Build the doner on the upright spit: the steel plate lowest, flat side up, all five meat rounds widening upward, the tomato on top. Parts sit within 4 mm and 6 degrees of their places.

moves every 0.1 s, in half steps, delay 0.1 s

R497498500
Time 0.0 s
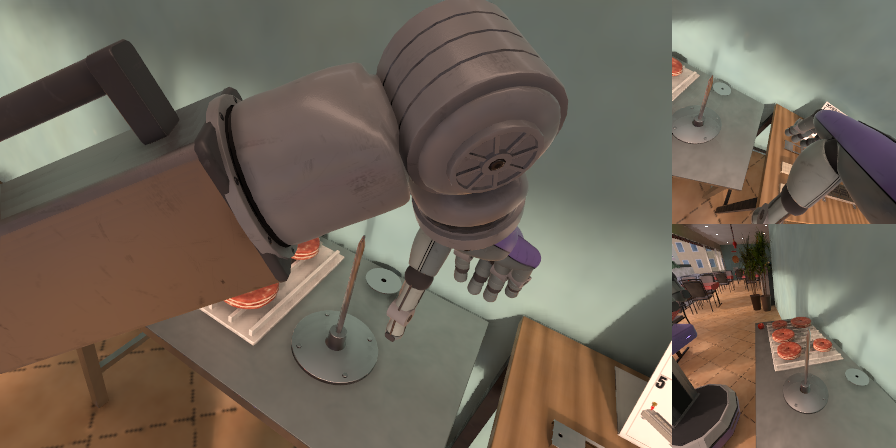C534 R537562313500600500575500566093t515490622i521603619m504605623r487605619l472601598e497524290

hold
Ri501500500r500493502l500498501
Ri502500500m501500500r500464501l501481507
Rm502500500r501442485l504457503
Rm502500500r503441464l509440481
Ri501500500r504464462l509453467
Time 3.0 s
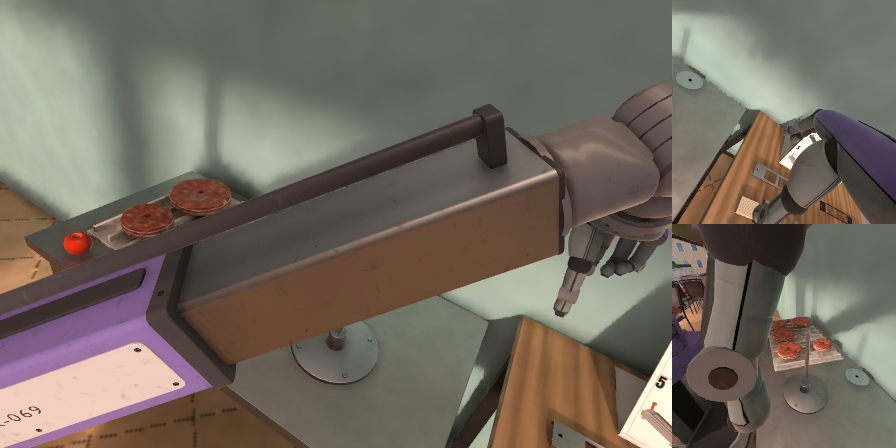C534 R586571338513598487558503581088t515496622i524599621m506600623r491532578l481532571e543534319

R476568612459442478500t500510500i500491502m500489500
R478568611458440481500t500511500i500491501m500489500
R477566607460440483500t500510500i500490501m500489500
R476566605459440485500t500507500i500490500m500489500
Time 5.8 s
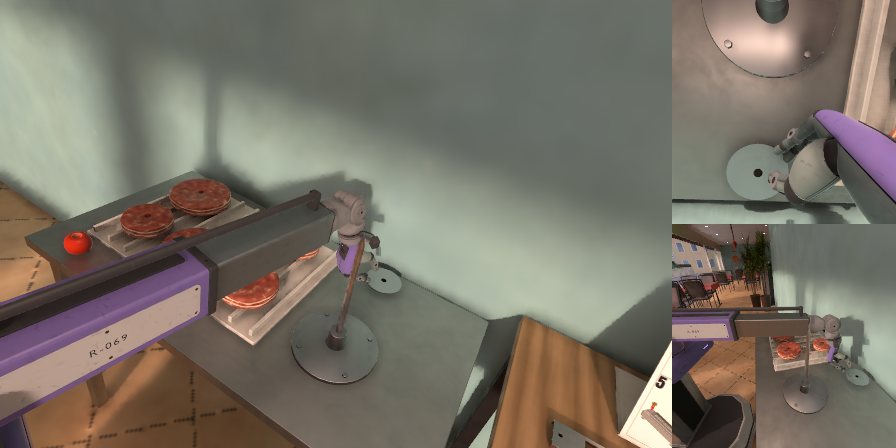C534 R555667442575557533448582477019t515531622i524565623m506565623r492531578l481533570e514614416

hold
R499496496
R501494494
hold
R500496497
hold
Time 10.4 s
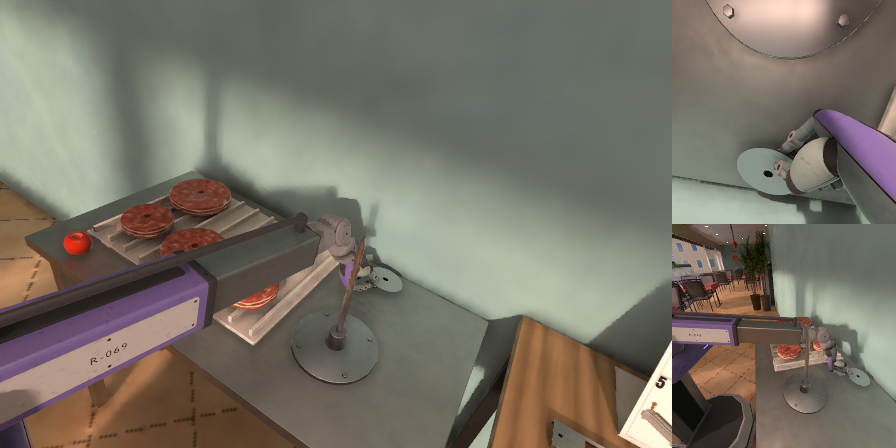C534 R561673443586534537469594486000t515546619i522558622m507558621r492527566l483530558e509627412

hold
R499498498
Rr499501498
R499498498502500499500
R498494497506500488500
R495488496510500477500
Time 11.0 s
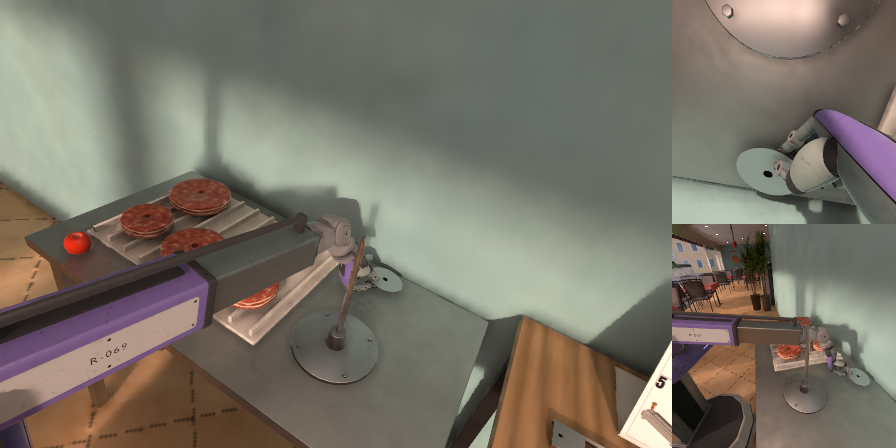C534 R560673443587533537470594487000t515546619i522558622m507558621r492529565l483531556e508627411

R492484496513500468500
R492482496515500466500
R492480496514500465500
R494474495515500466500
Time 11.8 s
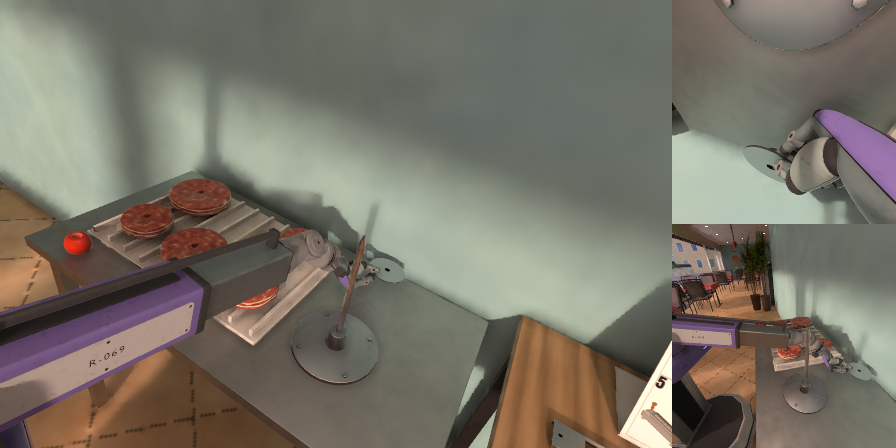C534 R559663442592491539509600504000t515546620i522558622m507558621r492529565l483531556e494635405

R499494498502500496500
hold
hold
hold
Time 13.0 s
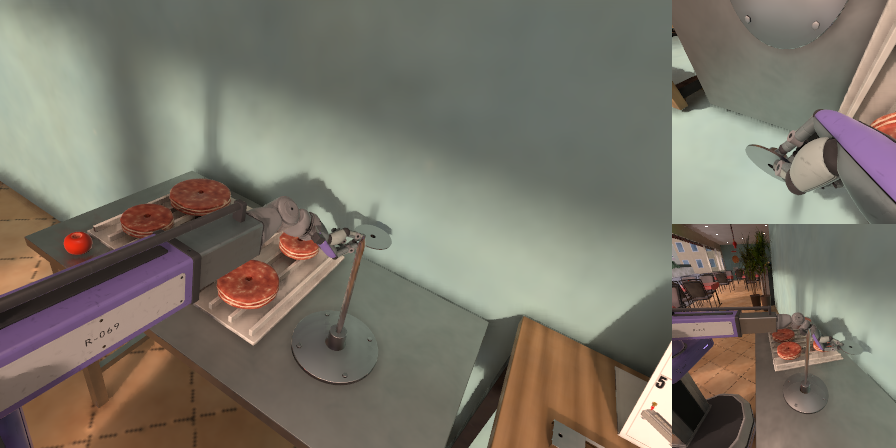C534 R541636443590488543511599505000t516545620i524558622m504558621r492529564l483531556e476611402

R434400502
R433398500503496498500
R434400499
R434398499502496496500t502530480i497486495
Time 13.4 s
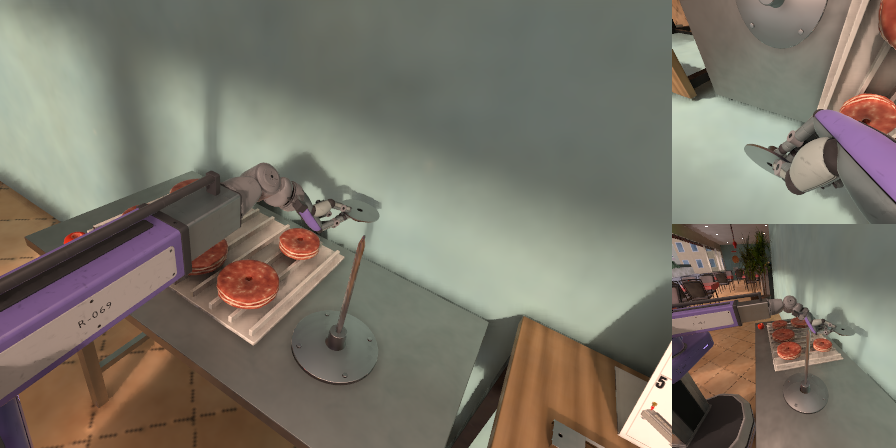C534 R528618443589487544511599506000t517545620i524558622m506558621r492529564l483531556e466597400

R436400501
R436400501500496497500
R438402501
R446412501502498499500
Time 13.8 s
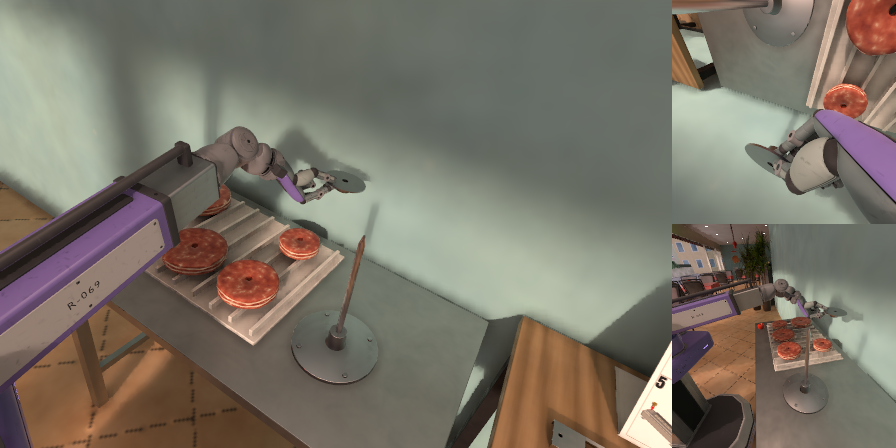C534 R516600443588487547512599506000t516546620i524559622m506558621r492529564l483531556e456582399

R464440499
hold
hold
hold
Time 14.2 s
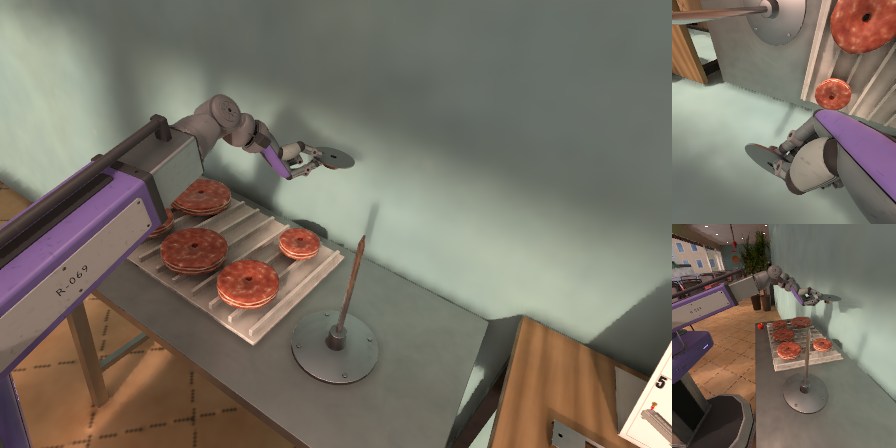C534 R510591444587487547512599506000t516546620i524559622m506558621r492529564l483531556e452576399

hold
R500496497
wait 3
B499497500
B495489500
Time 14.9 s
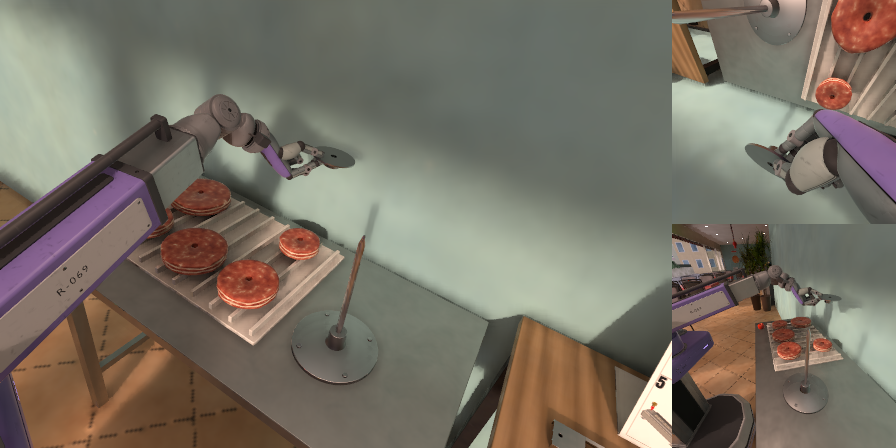C534 R510591444587486547512599507000t516546620i524559622m506558621r492529564l483531556e452577399

B489476500
Rt502529481i497484494 B482464500
R501494492 B477454501
B474447501
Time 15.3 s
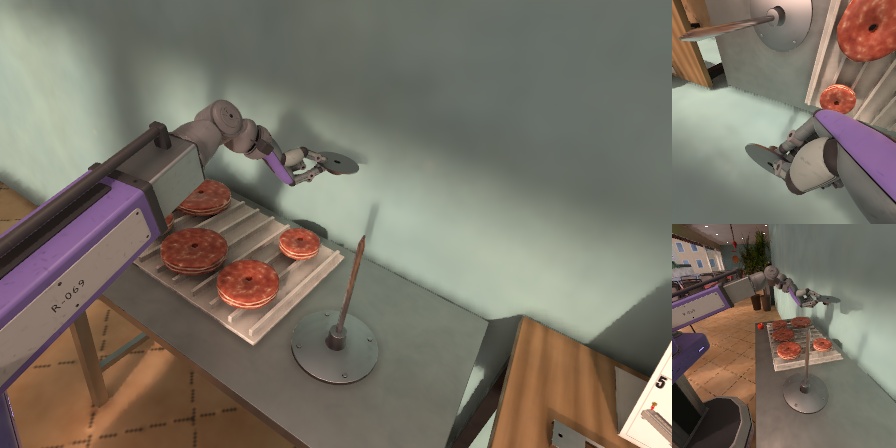C534 R513591432587486547512599507000t516546620i523558622m506558621r492529564l483531556e456576384

R500496497 B472442501
B471441500
B472442500
B475447501
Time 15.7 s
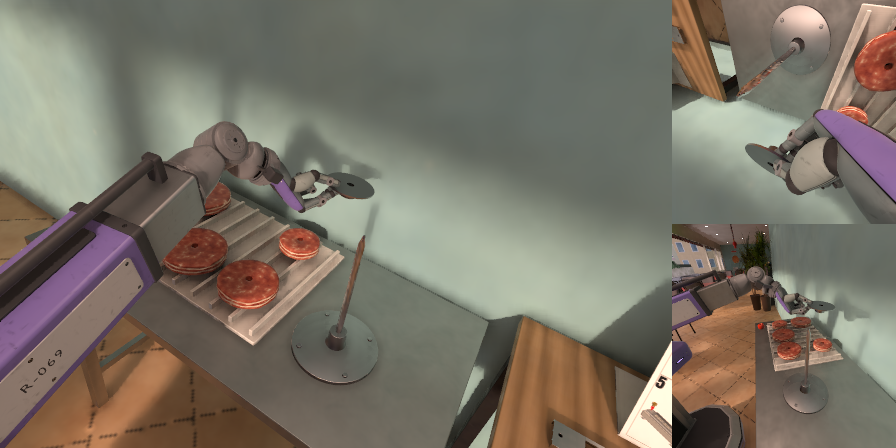C534 R520591407587486547512599507000t516546620i523558622m506558621r492529564l483531556e463576359

B478455501
B483465500
B489477500
B495489500
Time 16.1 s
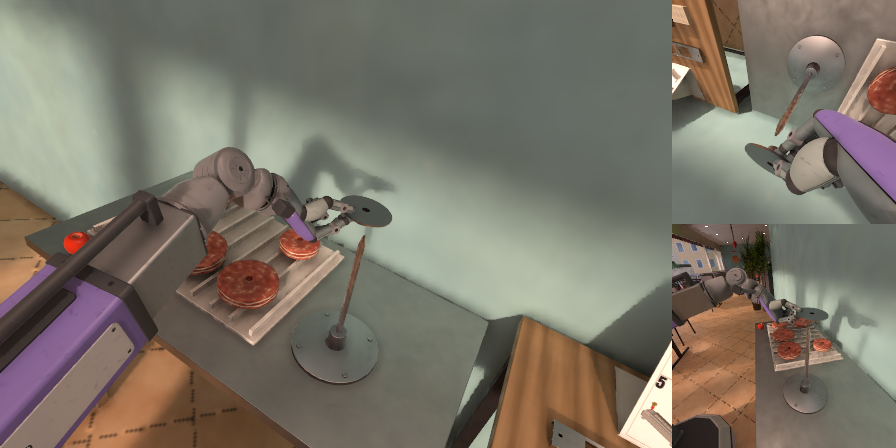C534 R525591389587486547512599507000t516546620i523558622m506558621r492529564l483531556e468576343

hold
hold
hold
hold
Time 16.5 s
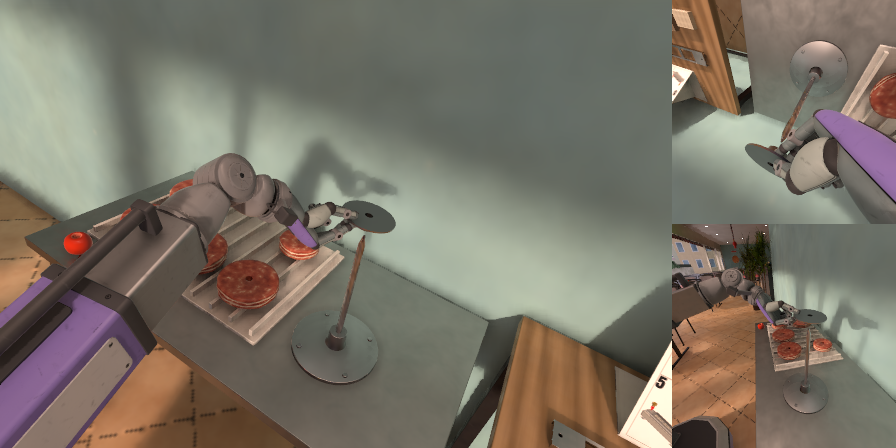C534 R526591388587486547512599507000t516546620i523558622m506558621r492529564l483531556e468576342

R502510496504500492500
R504524495508500484500
R504532495507500482500
R501530494504500489500
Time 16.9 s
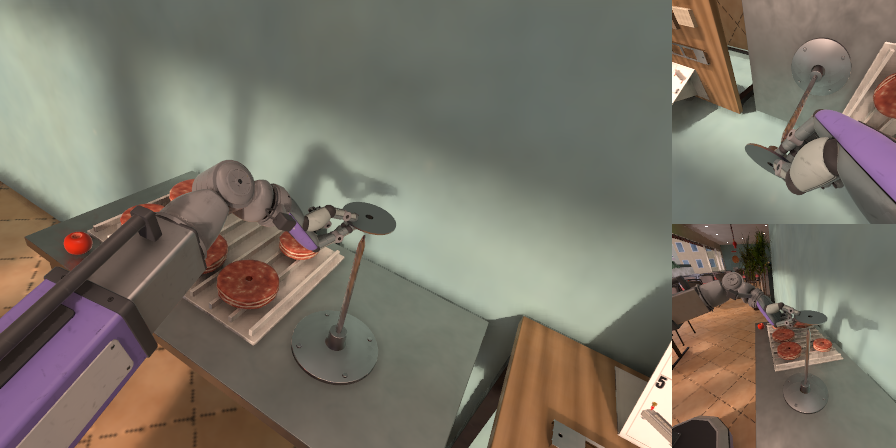C534 R526594387586480547518598509000t516546620i523558622m506558621r492529564l483531556e467583341

R500530497501500494500
R500530497
R500532497
R499532496
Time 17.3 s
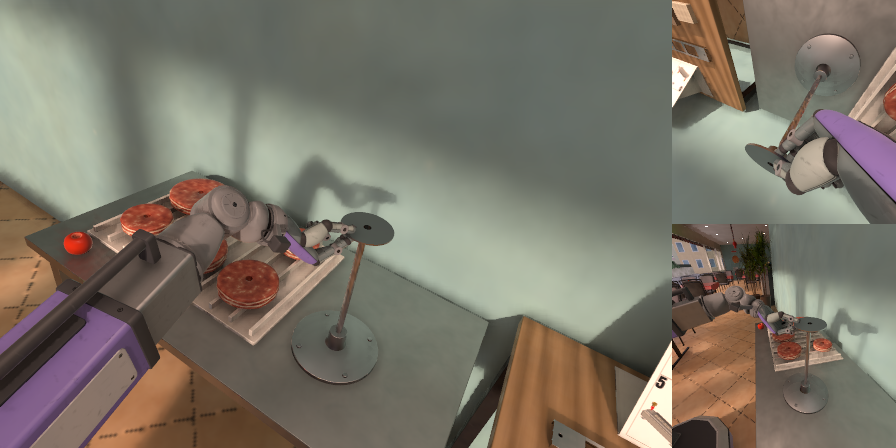C534 R526600387585477546521597510000t516546620i523558622m506558621r492529564l483531556e467589341

R500522497
hold
hold
R500496497
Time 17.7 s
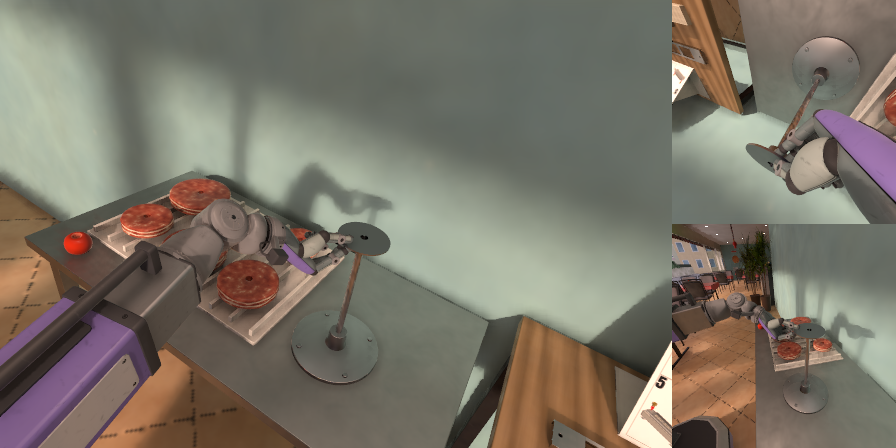C534 R526604387585477546521597510000t516546620i523558622m506558621r492529564l483531556e467592341

hold
R500498497t500516492i499492498m500493497r500500499
R500500497t500499500i500499500m500499500r500500501l501500500
R500502497i500501500m500501500r499500500l500500499
R500504497t500500499r500500499l499500500
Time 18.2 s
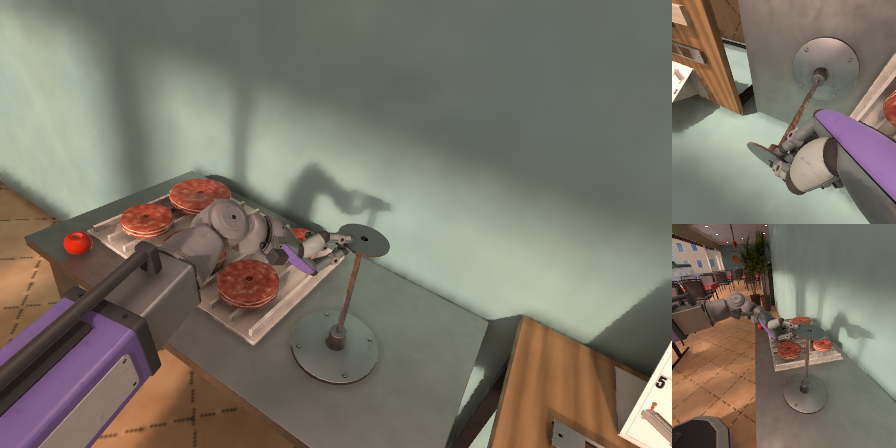C534 R526604387585477546521597510001t516543621i523559622m506559621r492529565l483531556e467592341

R500506497t500501499i500502500m500501500r500500499l500500501
R500510497t500500499i500503500m500501500l500500501
R500512497t500496500i500506500m500505500r500500501
R500516497t499488501i500510500m500510501r500501507l500500506
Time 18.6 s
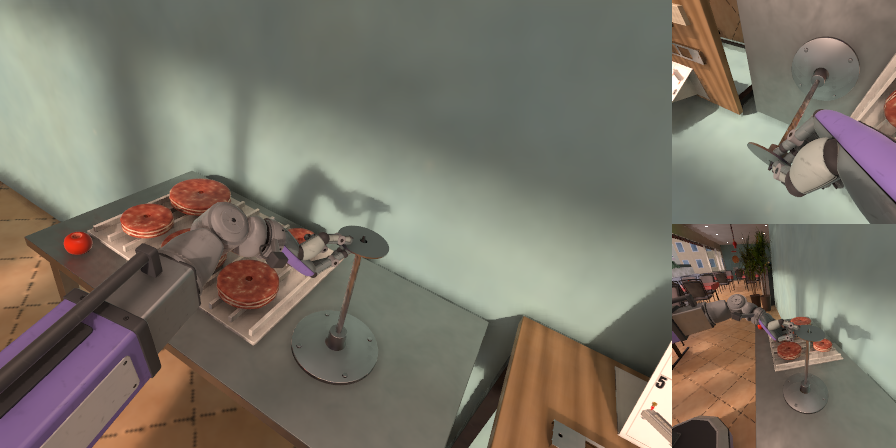C534 R526606387585476546521597510004t516542620i523562623m506561621r492529564l482531556e467594341

R500538497498500504500t499488501i500508500m500511501r500501505l500500509
R499576498496500511500i500505500m500509501l500501510
R499606498493500518500t500496501i500503500m500505501r500501503l500501504
R500622497491500522500m500501501r499501503l500501502
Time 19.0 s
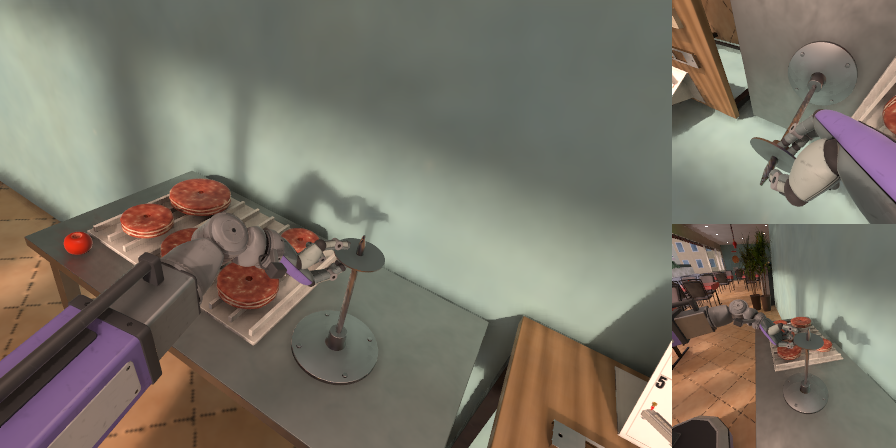C534 R526616387586480547518598508028t515531621i524573623m506574623r492530571l482531565e467601341

R503624498491500522500i500499500m500497500r499501503l500501502
R502626499491500522500m500496500r499501503l500501503
R503624500490500520500i500497500m501495499r500501503
R504620499488500521500i500497500r500501503
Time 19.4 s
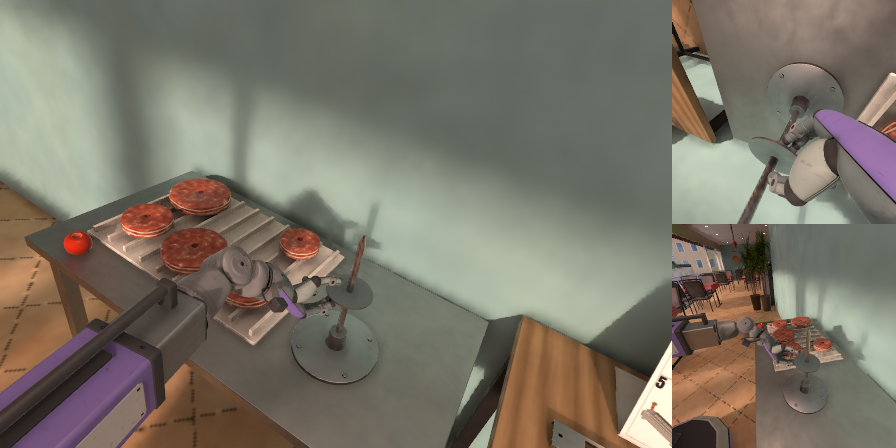C534 R526640387588494547505600503030t515529622i524574623m506574623r491531575l481532568e470615343

R503608498492500519500m500496499r500500502l501500501
R502588496i500498500m500496499l501500501
R499558496r500500501
R500528497500498503500l500500501
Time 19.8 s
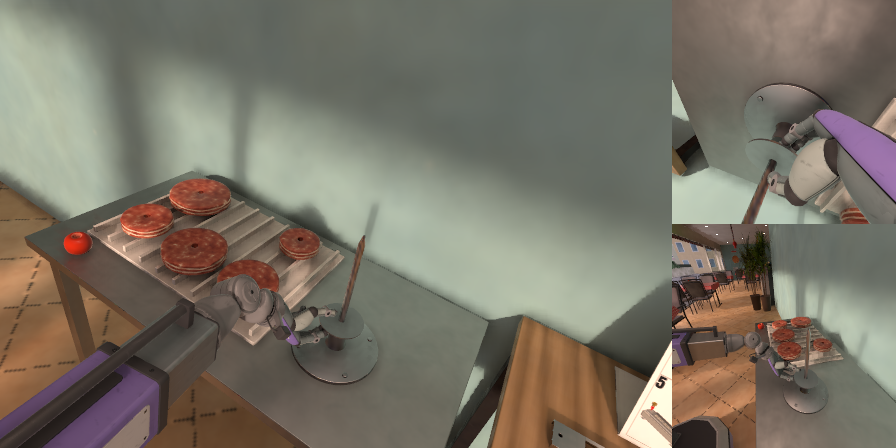C534 R527660387588504547496600498027t515529622i524572623m507571623r491531578l482532569e472627344

hold
R500498497498500501500i500499500m500500501
Ri500498500l501500501
Ri500498500m500499500
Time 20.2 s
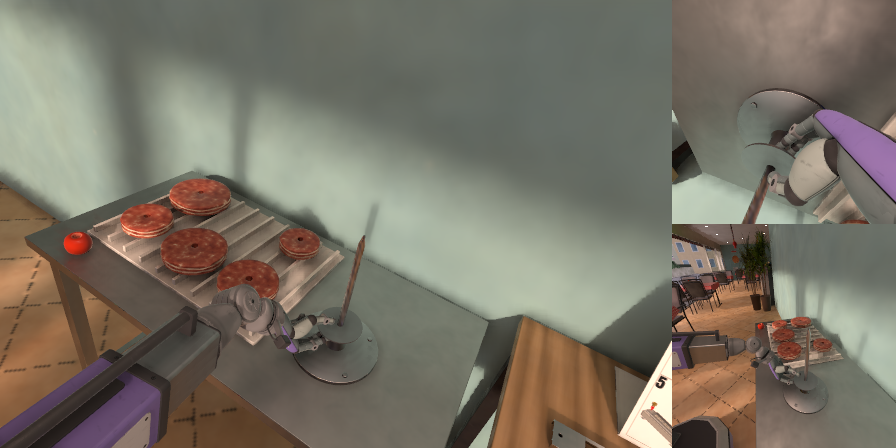C534 R527662387588505548495600498026t515529622i524571623m507569623r491532578l481532570e473627344

R496498498i500498500
R479496488i500498500m499498500
R455496476i500497500
R433488463i500498500
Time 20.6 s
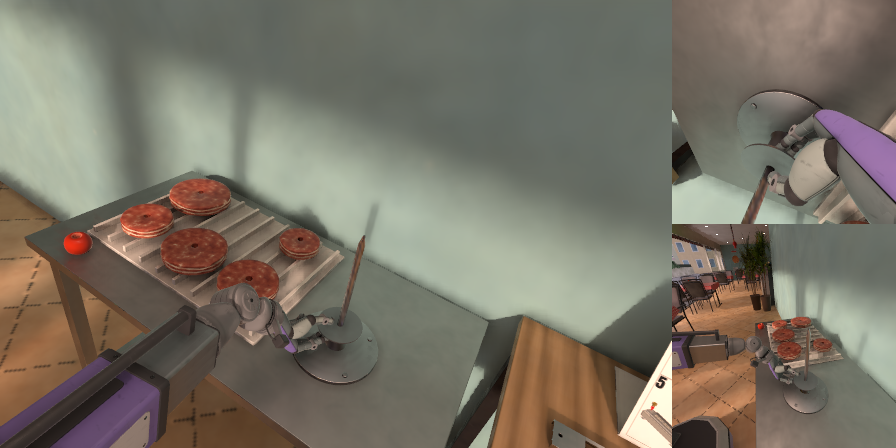C534 R525662386588505547495600497023t515529622i524568623m506567623r491532578l482532570e469627343

R424480464500498503500m500499500
R434468505501496514500
R449464553499492526500
R460462590499488536500
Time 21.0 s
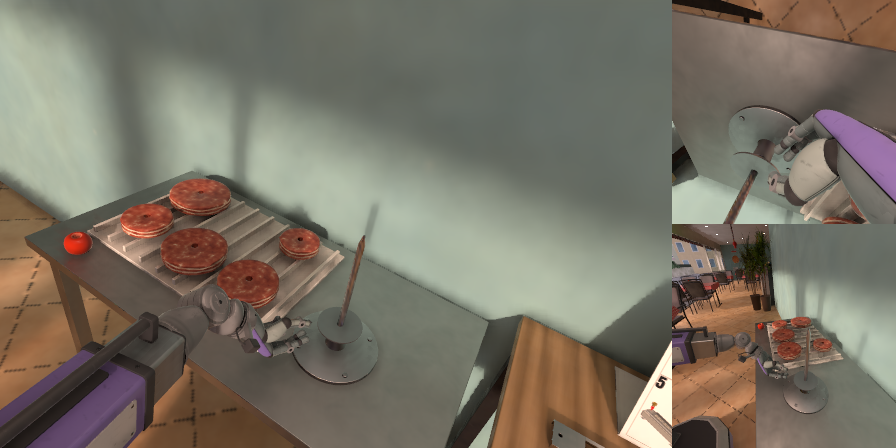C534 R512658383587509549491600497022t515529622i524566623m506566623r491532578l482532570e461621341

R462464600499486538500
R465464601499486538500
R466466602499486538500
R466468605499486538500
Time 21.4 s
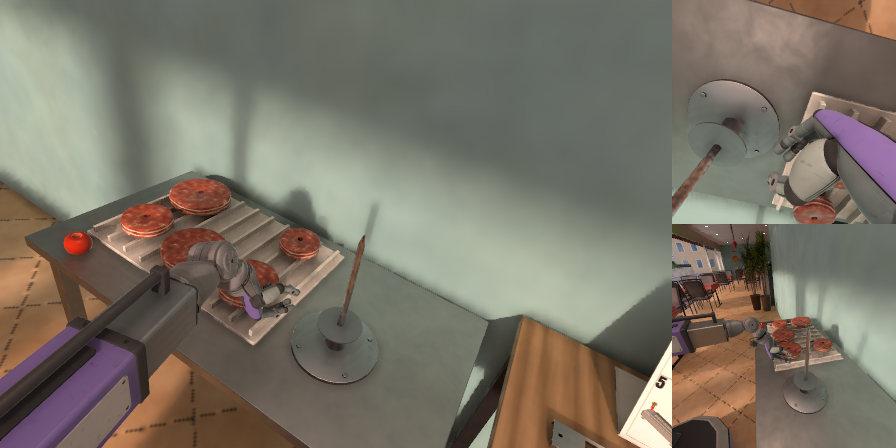C534 R504653402578530555468595494022t515529622i524566623m506566623r491532578l482532570e465609357

R464470606500486537500
R466472605500486537500
R469472603500486537500
R470474604500486540500
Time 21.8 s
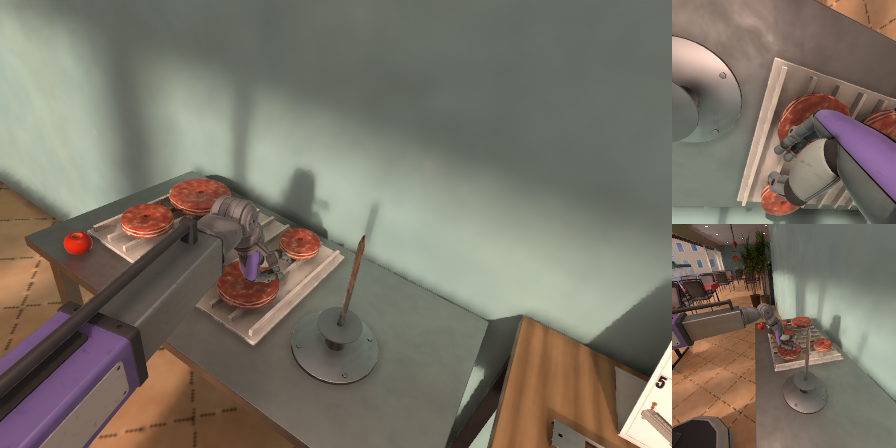C534 R497649421564547560447584490022t515529622i524566623m506566623r491532578l482532570e470600375

R470474607500486540500
R468478604500488537500
R469480593499488533500
R478486561500492523500
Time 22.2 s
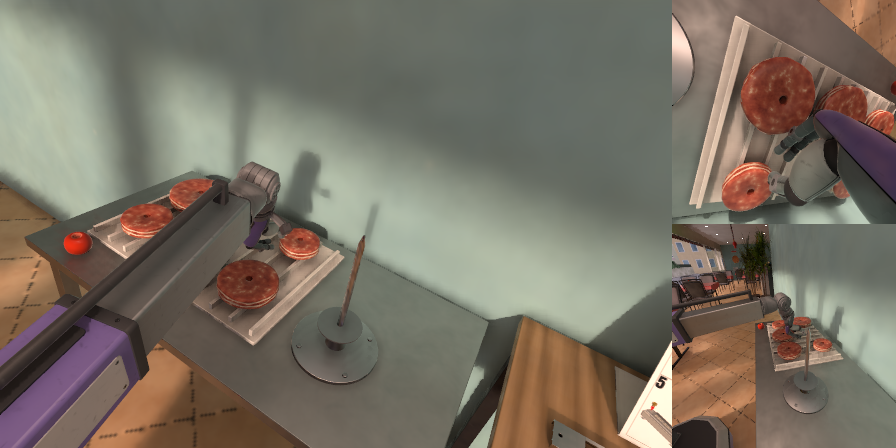C534 R490645440547561564430570485022t515529622i524566623m506566623r491532578l482532570e477595393

R491490529
R499496506502498503500
R502496499
hold
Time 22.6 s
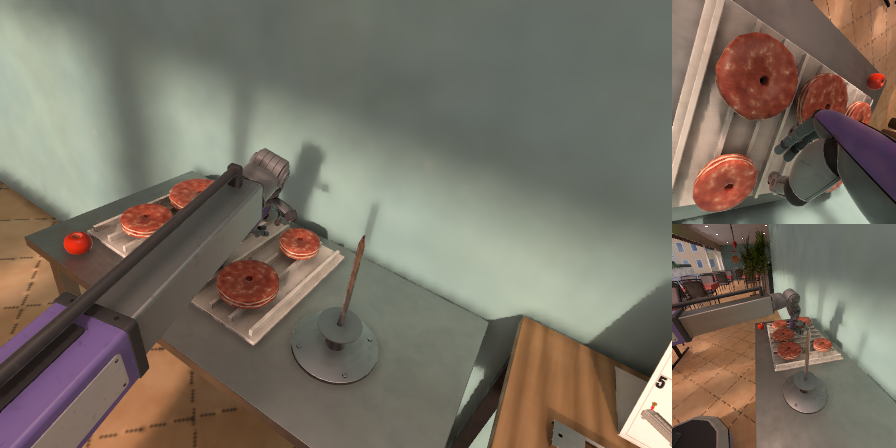C534 R488644446540564565425564483022t515529622i524566623m506566623r491532578l482532570e479594397

B504498500
B515492500
B529485500
B539481500
